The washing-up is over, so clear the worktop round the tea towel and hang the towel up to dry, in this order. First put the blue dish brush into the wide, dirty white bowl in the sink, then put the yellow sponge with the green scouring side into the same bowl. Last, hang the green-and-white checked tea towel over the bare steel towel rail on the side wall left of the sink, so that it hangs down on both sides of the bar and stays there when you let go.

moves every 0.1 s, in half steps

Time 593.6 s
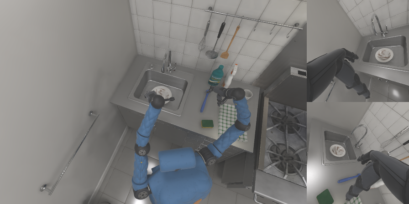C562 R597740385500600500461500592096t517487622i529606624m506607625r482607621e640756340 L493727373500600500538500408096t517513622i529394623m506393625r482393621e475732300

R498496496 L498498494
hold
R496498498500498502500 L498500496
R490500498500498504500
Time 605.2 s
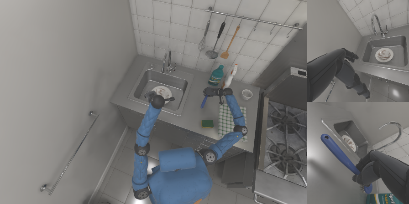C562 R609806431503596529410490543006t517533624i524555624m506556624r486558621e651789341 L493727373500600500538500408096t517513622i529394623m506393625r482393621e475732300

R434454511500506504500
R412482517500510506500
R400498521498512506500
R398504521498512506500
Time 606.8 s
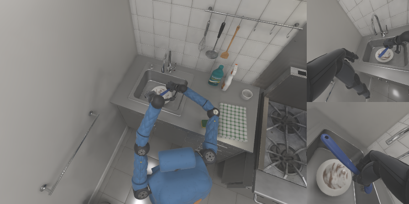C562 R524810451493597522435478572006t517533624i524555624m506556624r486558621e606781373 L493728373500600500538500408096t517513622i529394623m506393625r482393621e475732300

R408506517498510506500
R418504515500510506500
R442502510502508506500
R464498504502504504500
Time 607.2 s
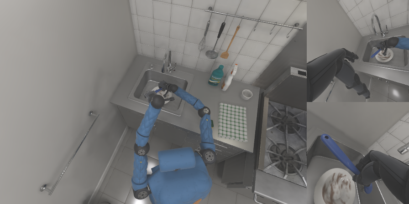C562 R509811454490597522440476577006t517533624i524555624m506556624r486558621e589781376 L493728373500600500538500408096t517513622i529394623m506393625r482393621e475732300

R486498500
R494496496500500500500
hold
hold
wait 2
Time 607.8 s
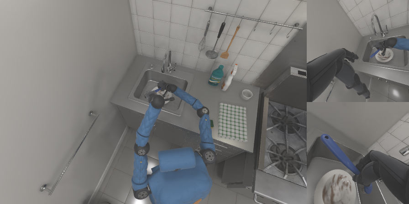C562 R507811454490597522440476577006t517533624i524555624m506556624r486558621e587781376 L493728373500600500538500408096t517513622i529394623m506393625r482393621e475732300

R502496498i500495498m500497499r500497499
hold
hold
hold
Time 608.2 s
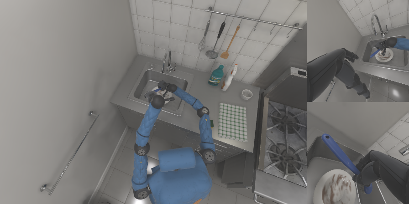C562 R508811455490597522440476577006t517533624i524555624m506556624r487557620e587781376 L493728373500600500538500408096t517513622i529394623m506393625r482393621e475732300

R498508498
R494524500e488508502
R486548504500502500500
R482566508
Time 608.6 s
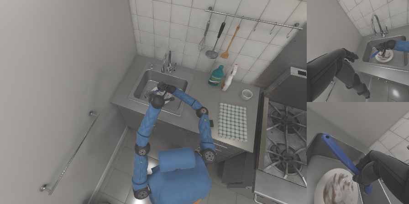C562 R506819456490597522441477577006t517533624i524555624m506556624r487557620e585783376 L493728373500600500538500408096t517513622i529394623m506393625r482393621e476732300

R478580508500502498500
R478584510500502498500
R476586510
R478586510500502500500
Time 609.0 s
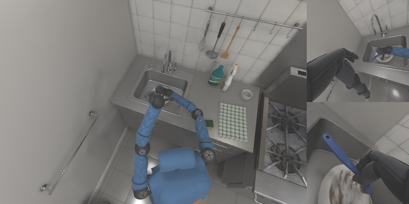C562 R501839459491597521442478578006t517533624i524555624m506556624r487557620e578793377 L493727373500600500538500408096t517513622i529394623m506393625r482393621e476732299

R482576506e452540494
R488564504e460534492
R494550500
R498542496t499511497
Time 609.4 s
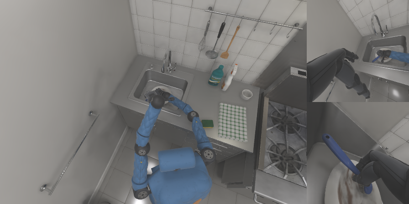C562 R499853461491597521442478578006t517533624i524555624m506556624r487557620e571801376 L493728373500600500538500408096t517513622i529394623m506393625r482393621e475732299

R502530496
R500522494t499509497i500496499m500498499r500498499
R500510494t500503500i500499500m500499500r500499500
Rt501500500i500501500m500501500r500501500
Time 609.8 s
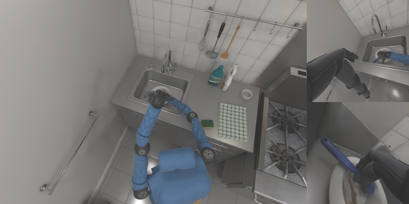C562 R499858461491597521442477578008t517532624i524556625m506556624r486558621e570804375 L493727373500600500538500408096t517513622i529394623m506393625r482393621e475732299

Rt501499500m500502500r500501500
Rt500498500i500501500m500503500r500502500
Rt500498500i500502500m500503500r500503500
Rt500494500i501508500m500507500r499506500
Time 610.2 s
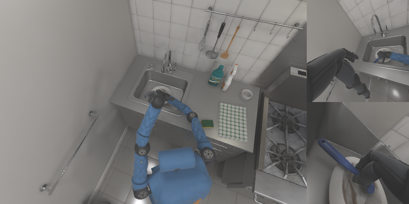C562 R499858461491597521442478578013t517529624i525558625m506559624r486560621e570804375 L493727373500600500538500408096t517513622i529394623m506393625r482393621e476732299

Rt500489499i501513500m500512500r499510500
Rt500489499r499510500
Rt500495499
Rt500501500
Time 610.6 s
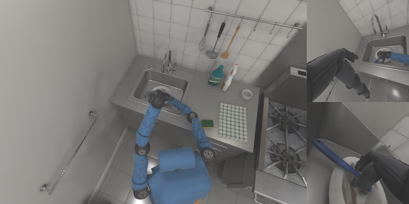C562 R499858461491597521442477578033t517521623i526571625m506571624r485571621e570804375 L493728373500600500538500408096t517513622i529394623m506393625r482393621e476732299

hold
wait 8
R500496492
hold
hold
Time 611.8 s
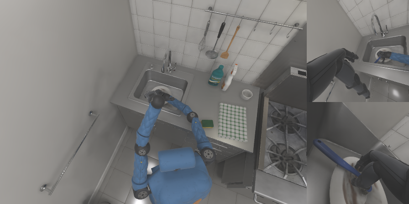C562 R499858460491597521442477578032t517522623i526571625m506571624r485571621e570804375 L493727373500600500538500408096t517513622i529394623m506393625r482393621e476732299

hold
R500484494
R500468494t499497500i500503500m500503500r500503500
R502446494t499492500i501509500m500508500r499508500
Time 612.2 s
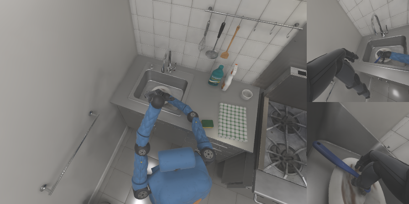C562 R498855460491597521442477578032t517522623i526571625m506571624r485572621e571802376 L493728373500600500538500408096t517513622i529394623m506393625r482393621e476732299

R504428494t500486500i501514500m500514500r499513500
R506410490t500483500i502517500m500517500r499515501
R506398486t500483500i502516500m500517500r499517500e512446504
R510392484t500488500r499512500
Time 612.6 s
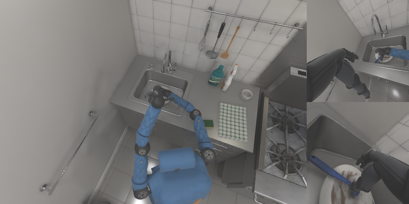C562 R500837459491597522442477578067t517505624i527589625m506589625r484588621e576793377 L493728373500600500538500408096t517513622i529394623m506393625r482393621e476732299

R516394482498502500500
R534408472496506502500
R552422460496508504500
R572446449494510508500
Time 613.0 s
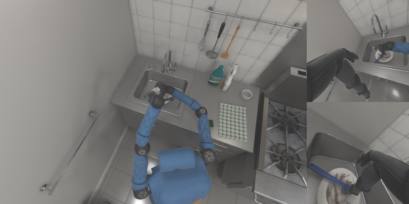C562 R507817454490597520446478581080t517498624i528594625m506595625r483595621e587783376 L493728373500600500538500408096t517513622i529394623m506393625r482393621e476732300

R582466441492512510500e606484485
R588478441492512508500e604492479
R587482439492512508500e598496473
R587484439490512510500
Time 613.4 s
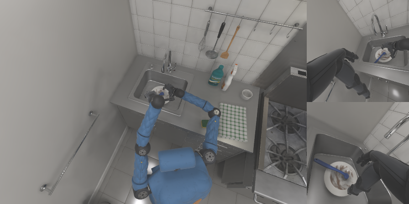C562 R525812441485597517455478586080t517498624i528594625m506595625r483595621e610780371 L493728373500600500538500408096t517513622i529394623m506393625r482393621e475732300

R587482439490514510500
R585484437490514508500
R583486435488514506500
R581488433486514506500
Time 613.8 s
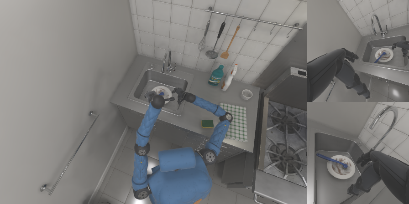C562 R544809428480597512466481592080t517498624i528594625m506595625r483595621e630782362 L493728373500600500538500408096t517513622i529394623m506393625r482393621e475732300

R581488433486514504500
R579490431486514504500
R577492429484512504500
R577494427484512502500
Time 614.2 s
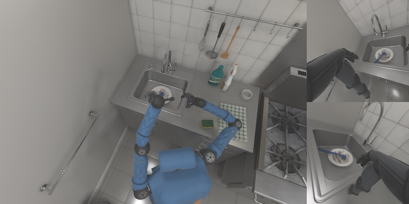C562 R561807413476597505476489597080t517498624i528594625m506595625r483595621e644785349 L493728373500600500538500408096t517513622i529394623m506393625r482393621e475732300

R575496425482514500500
R573496423480514500500
R573498423480514500500
R573498423482514498500
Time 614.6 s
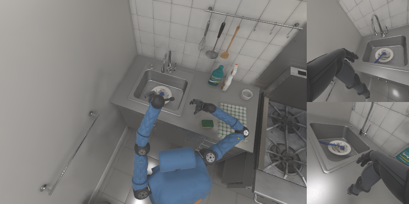C562 R577807396476597495487502599080t517498624i528594625m506595625r483595621e654789336 L493728373500600500538500408096t517513622i529394623m506393625r482393621e475732300

R571496423482514498500
R571498423480514500500e528530444
R571498425480514500500e522536444 Le504504502
R567498429482512500500e518534448
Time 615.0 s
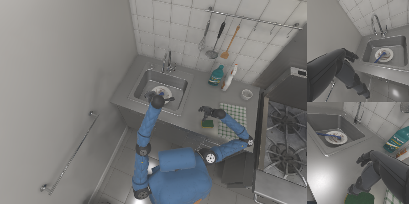C562 R593807380475596485498515599080t517498624i528594625m506595625r483595621e661796322 L493728373500600500538500408096t517513622i529394623m506393625r482393621e476732300

R559496435484512500500
R544498452486508498500
R526498472492504498500
R512498486496502500500
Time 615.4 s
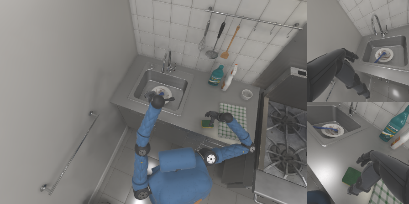C562 R603807370474594479504523597080t517498624i528594625m506595625r483595621e663801313 L493728373500600500538500408096t517513622i529394623m506393625r482393621e475732300

hold
hold
hold
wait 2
R498496500
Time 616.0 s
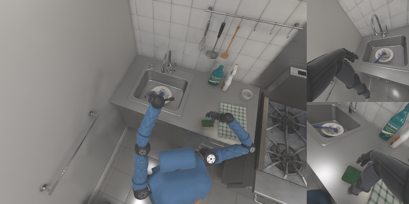C562 R603807369473594478504524597080t517498624i528594625m506595625r483595621e663801313 L493728373500600500538500408096t517513622i529394623m506393625r482393621e475732300

hold
hold
R498498498
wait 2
R500506496
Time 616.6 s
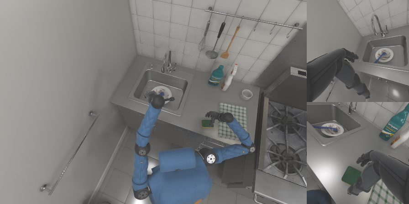C562 R603807369473594478504524597080t517498624i528594625m506595625r483595621e663801313 L493728373500600500538500408096t517513622i529394623m506393625r482393621e475732300

R500518496500502502500
R502536494500502506500
R504548494500502508500e502526462
R502546494500502506500
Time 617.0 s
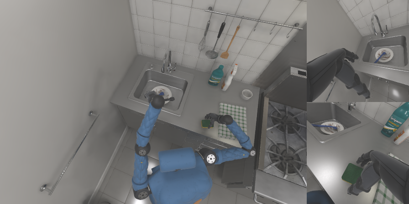C562 R604816369469593478505524597080t517498624i528594625m506595625r483595621e664805307 L493728373500600500538500408096t517513622i529394623m506393625r482393621e475732300

R500536496t500503500i500498500m500497500r500497500
R500528496t500508500i499492500m500492500r501491500
R500518496t500512500i499489500m500488500r501488500
R498508498t500512500i499489500m500488500r501488500
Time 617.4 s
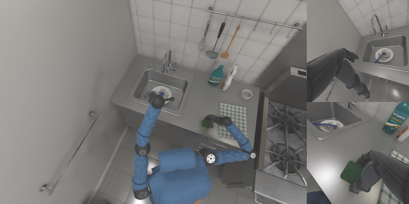C562 R604821369469593479505524597063t517507624i527586625m506586625r484586621e664807302 L493727373500600500538500408096t517513622i529394623m506393625r482393621e475732300

Rt500501500i500500499m500499500r500495500
Rt500506500i500498500m500499500r500496500
R500500496t500511500i500495500m500498500r500496500
Rt500514499i499492500m500496499
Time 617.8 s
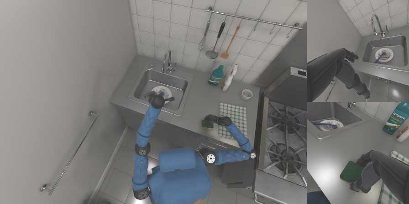C562 R604822369469593479505524597054t517512624i527583625m506584625r484581621e664807302 L493728373500600500538500408096t517513622i529394623m506393625r482393621e475732300

Rm500495500
Rt501511499i499493500m500495500r500495500
Rt501510499i499493500m500494500r501494500
hold
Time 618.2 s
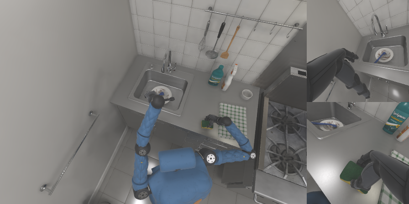C562 R604822369469592478505524597044t517518623i526578625m506579625r485577621e664807302 L493728373500600500538500408096t517513622i529394623m506393625r482393621e475732300

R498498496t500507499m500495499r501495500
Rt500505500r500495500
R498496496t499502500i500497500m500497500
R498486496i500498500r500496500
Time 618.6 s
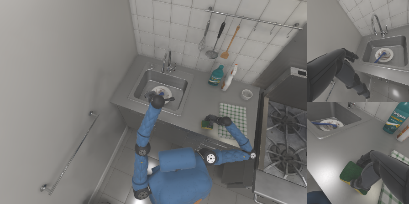C562 R604822369469592478505525597044t517516624i526577625m506577624r485574621e664807302 L493728373500600500538500408096t517513622i529394623m506393625r482393621e475732300

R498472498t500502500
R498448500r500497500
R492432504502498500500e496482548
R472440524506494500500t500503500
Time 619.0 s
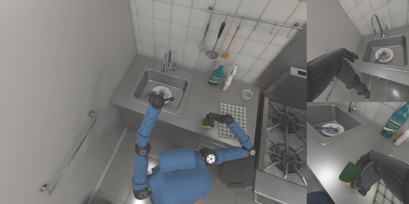C562 R602811370469593479504523597045t517515624i526577625m506577625r485573621e663804308 L493727373500600500538500408096t517513622i529394623m506393625r482393621e475732300

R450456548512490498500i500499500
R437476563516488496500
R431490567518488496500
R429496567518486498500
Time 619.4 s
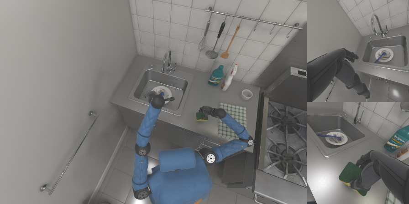C562 R589807385473595487495512599046t517514624i526577625m506576625r485572621e660795323 L493728373500600500538500408096t517513622i529394623m506393625r482393621e476732300

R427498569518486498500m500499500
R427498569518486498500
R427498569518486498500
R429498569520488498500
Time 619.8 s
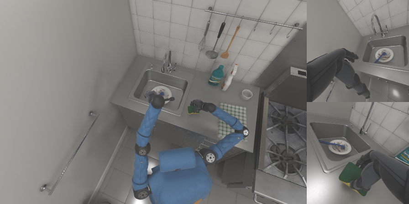C562 R573807401476597496484500599047t517514624i526577625m506577625r485572621e653789338 L493728373500600500538500408096t517513622i529394623m506393625r482393621e476732300

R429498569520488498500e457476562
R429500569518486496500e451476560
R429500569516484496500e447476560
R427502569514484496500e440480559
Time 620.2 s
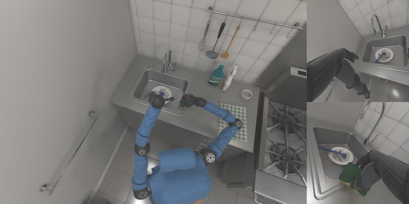C562 R558808416479598504473490596047t517514624i526577625m506577625r485572621e642783351 L493728373500600500538500408096t517513622i529394623m506393625r482393621e475732300

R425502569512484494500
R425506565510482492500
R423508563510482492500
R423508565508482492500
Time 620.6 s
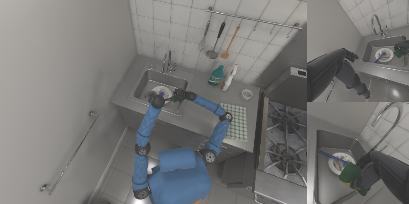C562 R541810431484598508460486590047t517514624i526577625m506577625r485572621e627781363 L493727373500600500538500408096t517513622i529394623m506393625r482393621e476732300

R423510565504480490500e406492547
R421512563502478490500e396490543
R423512561504480490500e390500539
R428510557504482490500e386508533
